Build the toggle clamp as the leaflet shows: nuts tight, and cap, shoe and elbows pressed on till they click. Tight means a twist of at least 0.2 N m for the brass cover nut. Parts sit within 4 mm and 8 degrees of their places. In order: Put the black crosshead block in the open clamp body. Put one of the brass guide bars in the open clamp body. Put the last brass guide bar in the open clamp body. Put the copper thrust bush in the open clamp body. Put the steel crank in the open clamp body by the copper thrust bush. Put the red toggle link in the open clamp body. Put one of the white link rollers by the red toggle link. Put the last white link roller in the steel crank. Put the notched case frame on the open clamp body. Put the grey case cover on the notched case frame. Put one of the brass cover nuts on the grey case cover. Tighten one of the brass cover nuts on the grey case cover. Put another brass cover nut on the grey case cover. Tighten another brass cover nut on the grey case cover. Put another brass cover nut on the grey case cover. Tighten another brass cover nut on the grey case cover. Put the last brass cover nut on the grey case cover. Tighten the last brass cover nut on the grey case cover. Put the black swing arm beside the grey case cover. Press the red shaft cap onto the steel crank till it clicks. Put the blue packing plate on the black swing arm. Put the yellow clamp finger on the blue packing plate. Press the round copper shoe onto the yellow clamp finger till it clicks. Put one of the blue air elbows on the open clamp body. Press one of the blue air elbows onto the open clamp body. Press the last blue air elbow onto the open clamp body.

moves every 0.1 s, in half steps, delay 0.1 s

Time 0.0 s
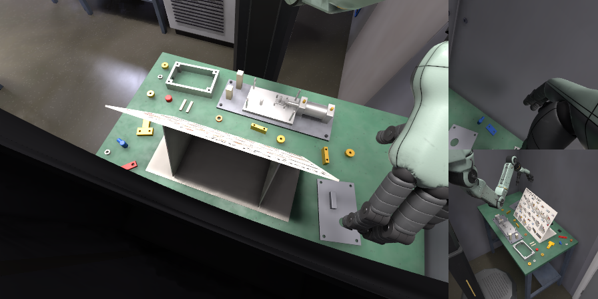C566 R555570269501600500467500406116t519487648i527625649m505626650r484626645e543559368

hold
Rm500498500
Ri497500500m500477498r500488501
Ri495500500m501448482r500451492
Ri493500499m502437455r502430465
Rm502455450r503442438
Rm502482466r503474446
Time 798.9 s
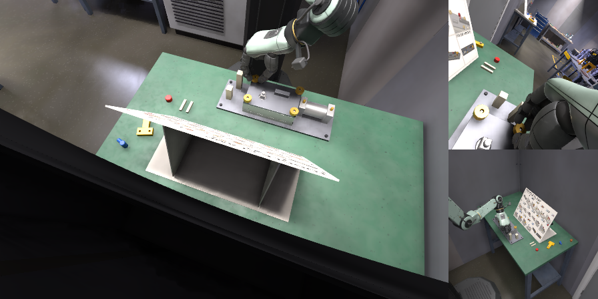C566 R525627365497600501414497552014t519540648i531572649m507572649r486552567e547558439

R499498502498500499500
hold
R499500502
R499500502501508498500
R499500502501522498500
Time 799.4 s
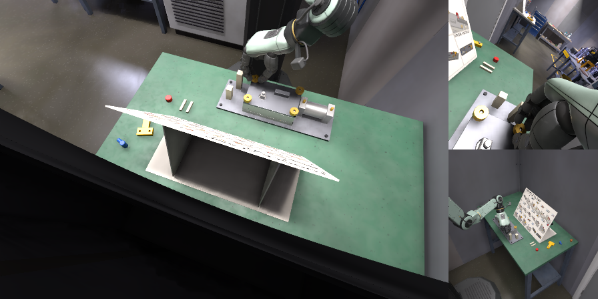C566 R525627365497600500415497553014t519540648i531572649m507572649r486552567e547558438

R499500502500524500500
R499500502500514500500
hold
hold
Rt503515496i498494498m500494498
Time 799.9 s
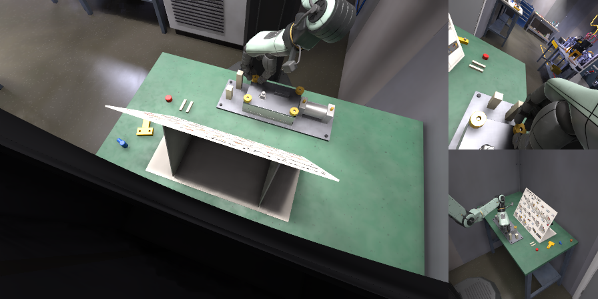C566 R525627365497600501423497564014t519540648i531572649m507572649r486552567e547556434

Rt501505499i499498499m500498499
Rt500499500i500501500m500501500
hold
Ri500501500m500501500
R500500500t500500499i500501500m500501500
Rt500499500i500502500m500502500
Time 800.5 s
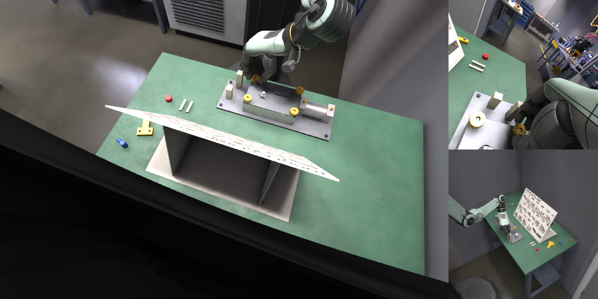C566 R525626366497600501423497564018t519537648i531573649m507573649r486552567e547556434

Rt500499500m500502500
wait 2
R500496500500484500500t500501500
R500494500500468500500
R500492503500462500500m500501500r500498504
R500492503500462500500
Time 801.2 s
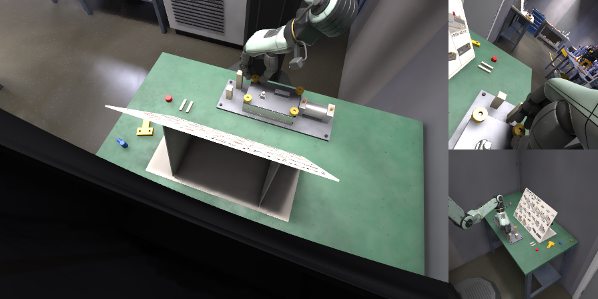C566 R525626365498600501414498551021t519536648i531575649m507576649r486552567e547557438

R502496501500464500500
R500500500499464502500t500499500i500501500r500499504
R500502500499462502500i500502500m501501500r500499506
R502500501500462500500r500499506
R499500502498464499500i500501501r500499505
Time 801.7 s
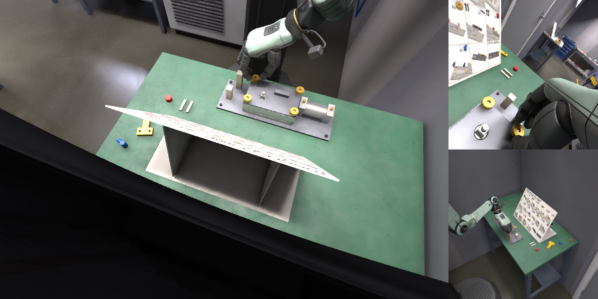C566 R525625366497600500402497520022t519536648i531576649m507577649r486549574e547561449

R499500502498464499500
R499500502499464502500t501499500r500500502
R500500500499464502500
R502500501498464499500
R500500503498464499500
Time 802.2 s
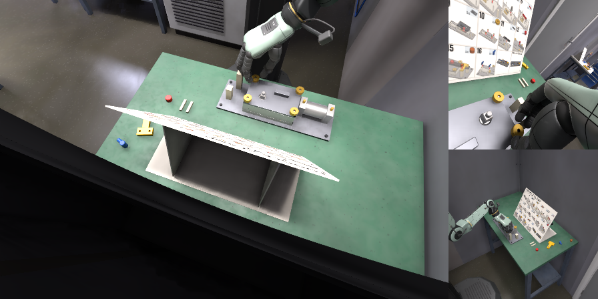C566 R525625366497600499401497485024t519535648i531577650m508577649r486548579e545563461

R499500502500462500500
R500500500500462500500
R500500500497464500500
R499502502497464500500
R499500502500464500500
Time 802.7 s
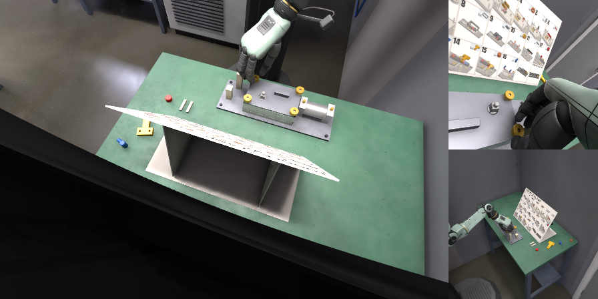C566 R526625367498600499413498451024t520534648i531577650m508577649r486548579e544563472

R499500502500464500500
R500500500498464499500
R499500502498464499500
R499500502498464499500
R499500502498464499500
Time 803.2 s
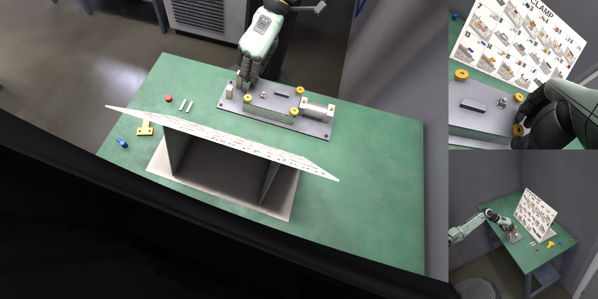C566 R525625367499600498439498421024t520534648i531577650m508577649r486548579e544563480

R498498499500462500500
R500500500500462500500
R500502500500464500500
R499502502500464500500
R499500502498464499500
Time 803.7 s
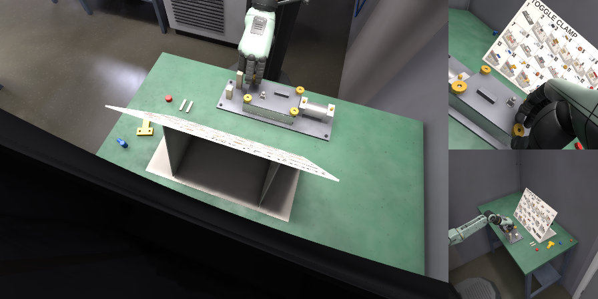C566 R525625368500600498467498406024t520534648i531577650m508577649r486548579e546563483

R499498502498464499500
R498500499500462500500
R498502499500462500500
R498500499500464500500
R500498500500464500500
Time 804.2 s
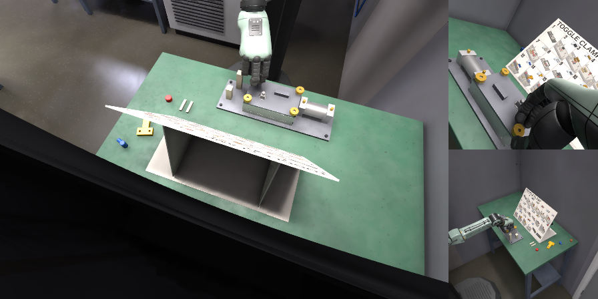C566 R525625368501600497506497400024t520534648i531577650m508577649r486548579e546563480

R499500502500464500500
R499502502500464500500
R498500499501462498500
R498500499503462500500
R500500497502464501500
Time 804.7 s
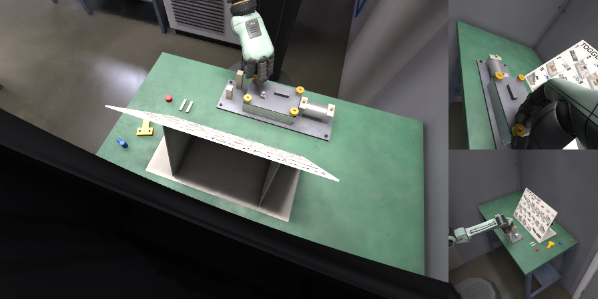C566 R524625368502600497538497407024t520534648i531577650m508577649r486548579e544563472

R500500500500464500500
R500498500501464498500
R498498499501464498500
R498500499500462500500
R498502499500462500500
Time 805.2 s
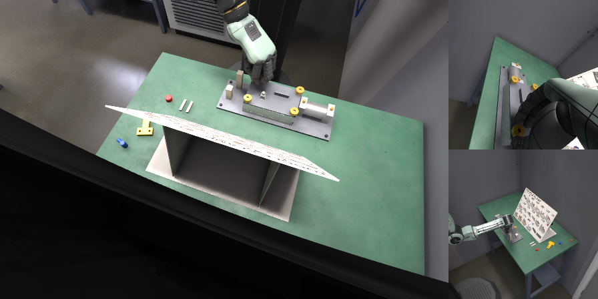C566 R524625368502600498570497429024t520534648i531577650m508577649r486548579e539563463

R498500499503464500500
R501498498503464500500
R501500498500464500500
R498500499500464500500
R500500500501464498500
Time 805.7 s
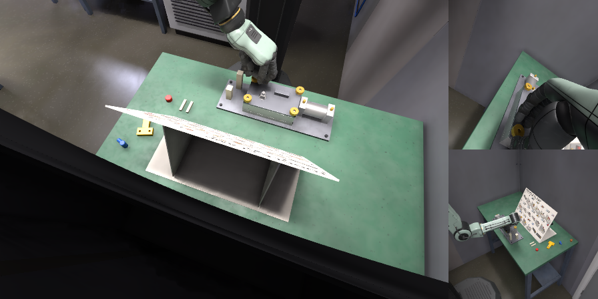C566 R523625368502600499589497455024t520534648i531577650m508577649r486548579e533561452

R500498500501464498500
R498498499502464501500
R500500497502464501500
R501500498500462500500
R500500500500462500500
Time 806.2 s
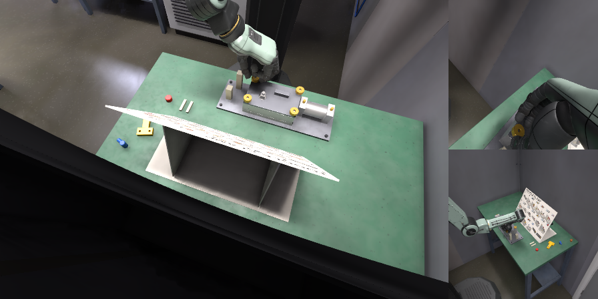C566 R523625367503600500600498493024t520534648i531577650m508577649r486548579e529557441

R500498500500464500500
R500500500502464501500
R500500497502464501500
R500502497500464500500
R500504500500464500500
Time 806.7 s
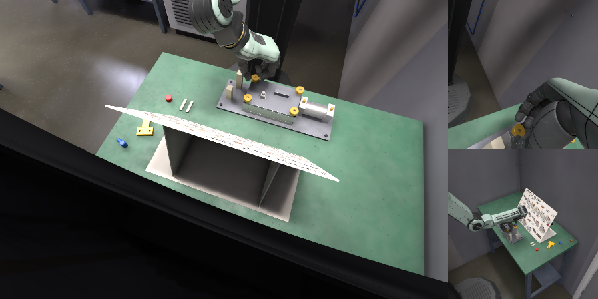C566 R523625367502600501596498529024t520534648i531577650m508577649r486548579e527553431

R500504500500466500500
R501502498503478500500
hold
R500500500500500500500
hold
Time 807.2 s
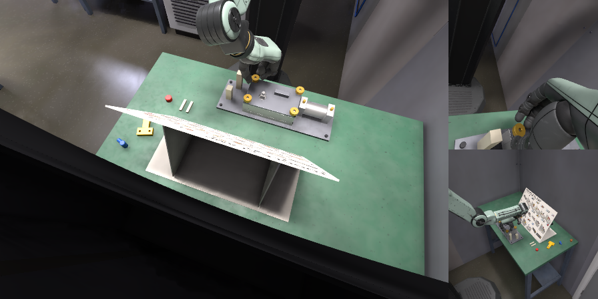C566 R523626367502600502588497548024t520534648i531577650m508577649r486548579e526550425

R499500502500498500500
R500502500500484500500
R501504498500472500500
R501502498500480500500
hold
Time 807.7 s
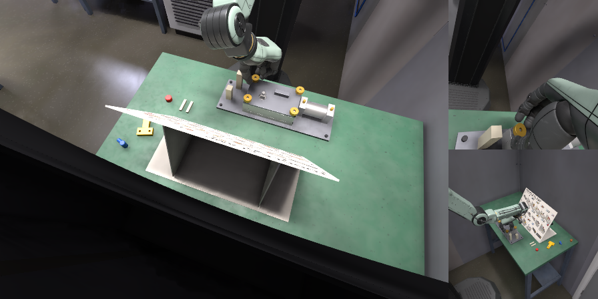C566 R523626366502600502581497559024t520534648i531577650m508577649r486548579e527549422

hold
R499502502i500497500m500499501
Rt500504501i500494500m500496501
R500502500i500494499m500495500
Rt500504500i500493499m500494499
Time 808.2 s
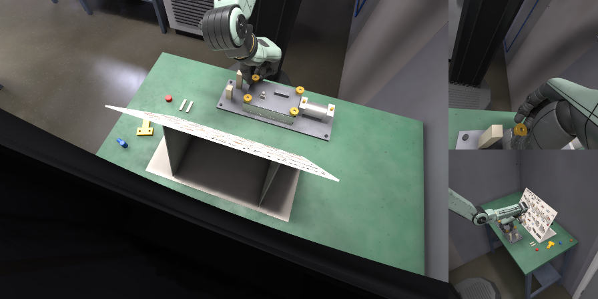C566 R523627367502600502580497560021t520535648i531575650m508576650r486548579e527548422

Rt500502499i499498499m500498499
Rt500510497i499495499m500496498r500500499
Rt501519494i498492497m499492496r500500496
Rt502524492i498489496m499489495
Rr500500496
Rt503522493r500500497
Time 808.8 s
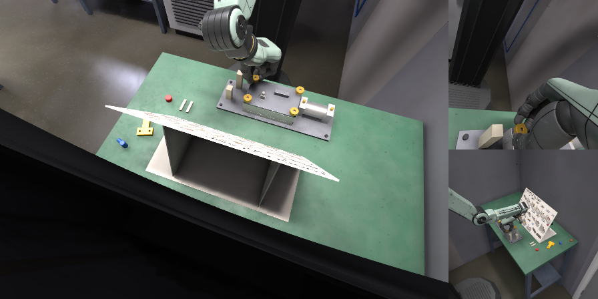C566 R523627367502600502580497559014t519539648i531571650m508573649r486549576e527548422

Rr500500497
Rr500501497
hold
R500500500500502500500r500501497
R500500500500516500500
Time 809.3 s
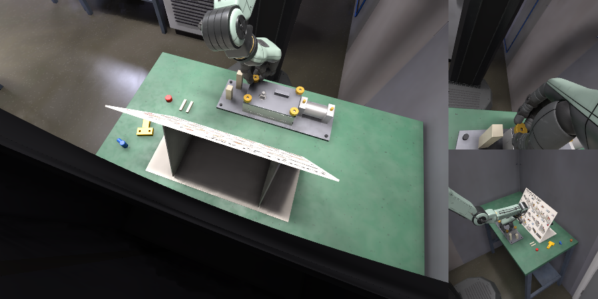C566 R523627367502600502580497559014t519539648i531571650m508573649r486550571e527548422

R500498500500530500500i498489496r500501497
R500498500500536500500
R500500500500538500500
R500500500500538500500
R502498501499538502500
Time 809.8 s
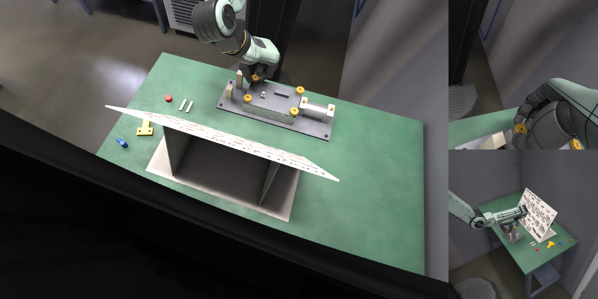C566 R523627367502600502593497536014t520540648i531571650m508573649r486551568e526551428

R500500500497536500500
R500500500498536499500
R500498500500538500500
R500500500500538500500
R500500500500536500500
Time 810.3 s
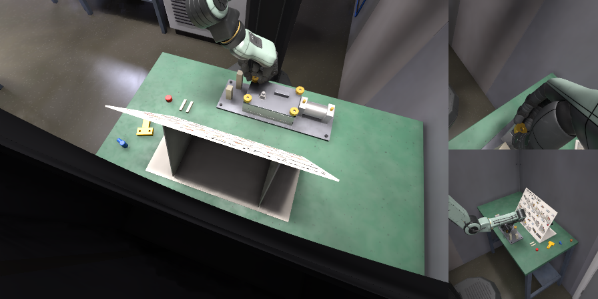C566 R523627367502600501600498501014t520540648i532571650m508573649r486551568e528556438

R499498502498536499500
R499500502498536499500
R500500500500536500500
R500500500499538502500
R500500500499538502500
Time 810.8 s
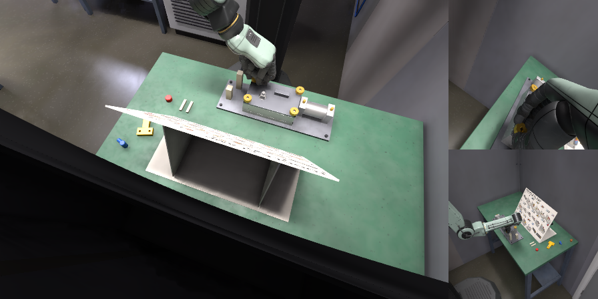C566 R523627368503600500594497466013t520540648i532571650m508573649r486551568e531560448

R500500500500536500500
R500500500500536500500
R500500500499536502500
R500500500499536502500
R499498502500538500500
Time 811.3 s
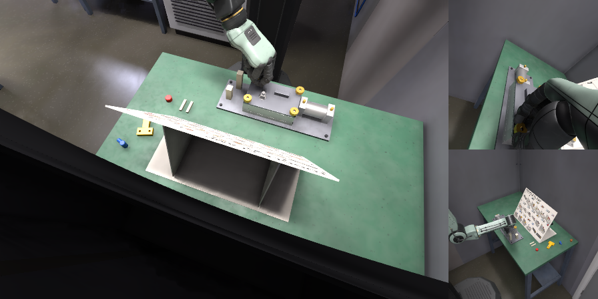C566 R524627368502600499576498435013t520540648i532571650m508573649r486551568e537562459

R499498502500538500500
R500500500499536502500
R500498500499536502500
R500498500498536499500
R500500500498536499500
